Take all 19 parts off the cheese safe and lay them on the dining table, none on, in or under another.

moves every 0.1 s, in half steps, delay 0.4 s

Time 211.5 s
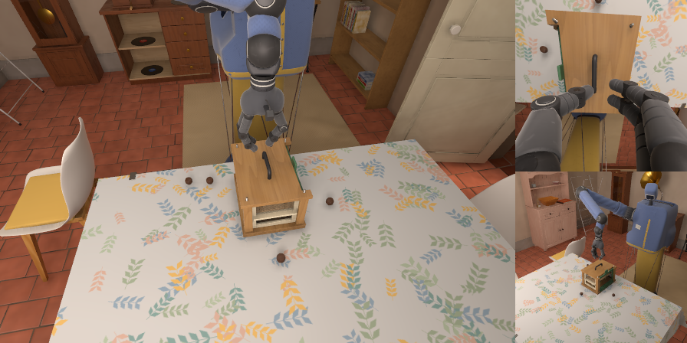C547 R505628392500600500401500485025t500476676i515523678m485523678e404506428

hold
hold
hold
R501500504
R501502504
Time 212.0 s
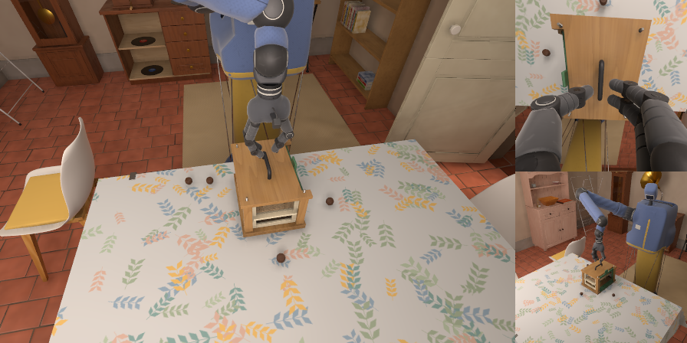C547 R506631392500600500401500484025t500476676i515523678m485523678e405508426

R502516506
R502532506t500503500i500496500m500496500
R502544506500498500500t500504500i500495500m500495500
R502548506t500504500i500495500m500495500
R502540506t500504500i500495500m500495500
R501528504t500504500i500495500m500495500
R501516504t500504500i500495500m500495500
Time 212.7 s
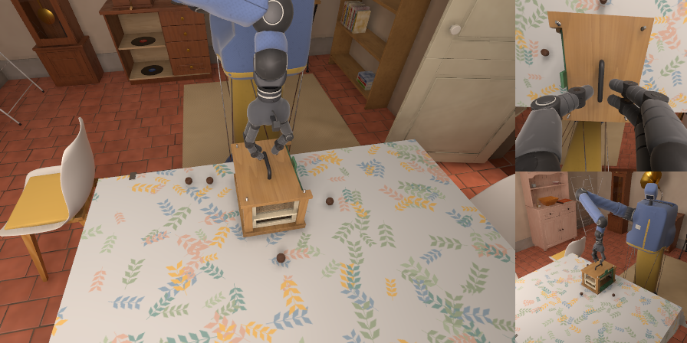C547 R506637392500600500401500484020t500478676i515520678m485520678e406511424

R503508503t500504500i500495500m500495500
Rt500499500i500499500m500499500
Rt500509496i500492496m500492496
Rt500520490i500484492m500484492
Rt500527486i500479490m500478490
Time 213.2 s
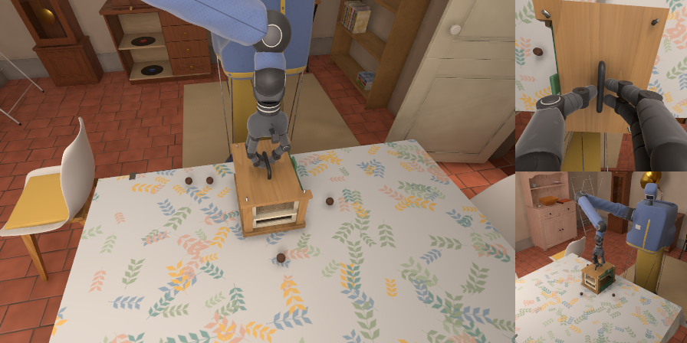C547 R506644392500600500401500484009t500483677i515514679m485514679e406516422

Rm500479490
hold
hold
R503498503
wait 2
R503490503e522506491
R503484503
R503474503
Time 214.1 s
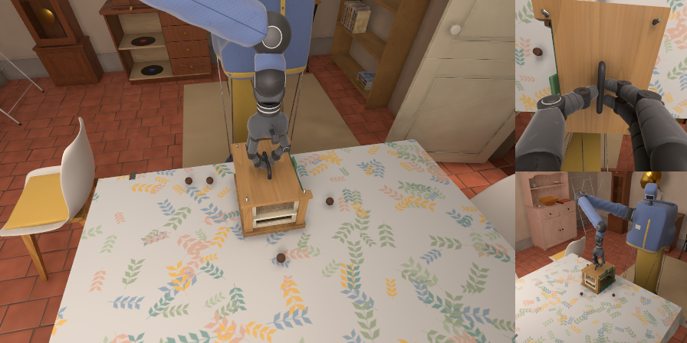C547 R506644392500600500401500484006t500484675i515513677m485513677e406516422

R502470506
R503464503
R503462503
R503464503
R501472504
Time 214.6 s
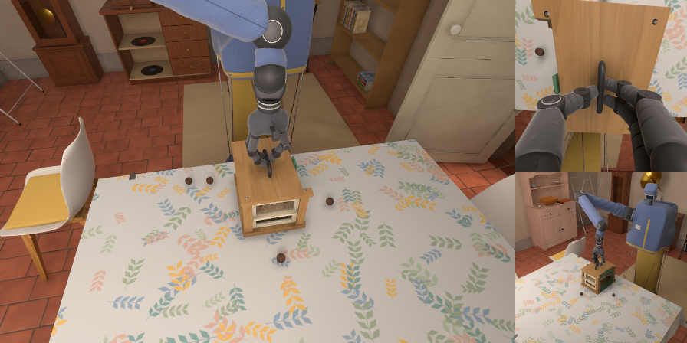C547 R506640393500600500401500484006t500484675i515513677m485513677e406512424

R501484504
hold
R503498501
hold
R504496501
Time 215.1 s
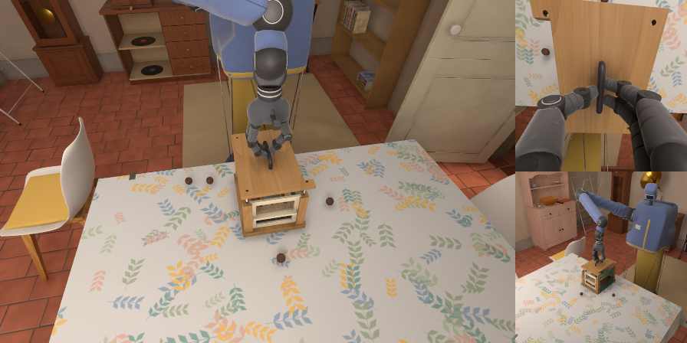C547 R506632393500600500401500484006t500484675i515513678m485513677e405509426

R513488489500502500500
R525480473500506500500
R537472454500518500500
R546470442499530503500e576508475
R544470443498540501500e578512474
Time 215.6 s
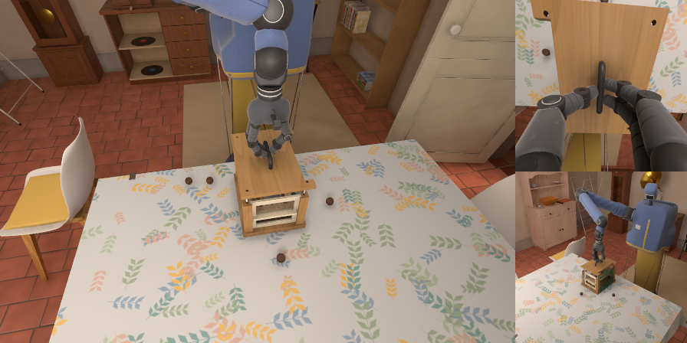C547 R507632391500600500401500484006t500484675i515513678m485513677e406509426

R540474451498544501500e571520474
R533480460500546500500e563526475
R530484463500548500500e570512481
R528486465498548501500e573500486
R528484465498546501500e570510483
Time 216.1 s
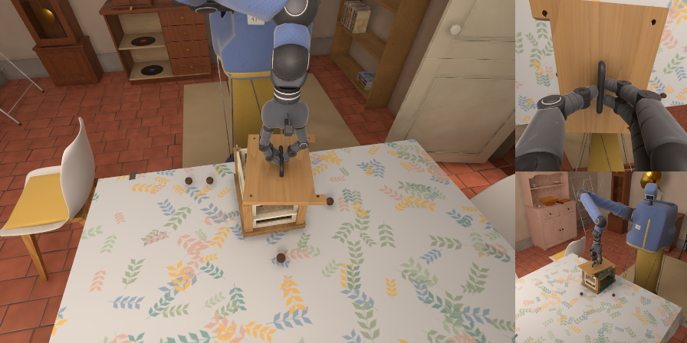C547 R517625376500600500401500516006t500484675i515513678m485513677e418507423

R531486466498546501500e568526477
R528488465498546501500e568530477
R530490465498546501500e579516484
R530490463498546501500e580514486
R530490465498546501500e578526482
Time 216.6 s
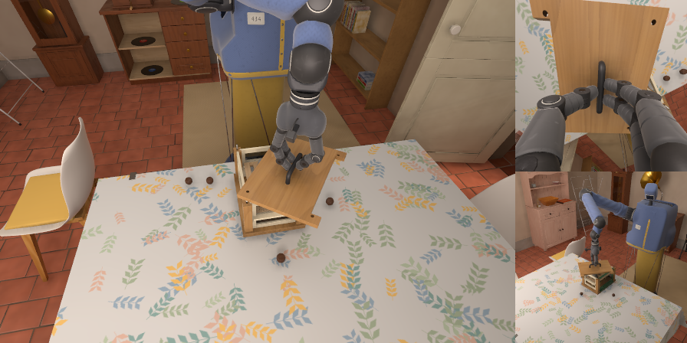C547 R524622367500600501415500553006t500484675i515513678m485513677e428506421

R528492465498546501500e575542477
R528496465500546500500e577548477
R528498463500546500500e585536482
R530498463498548501500e593528488
R530498465498548501500e590538487
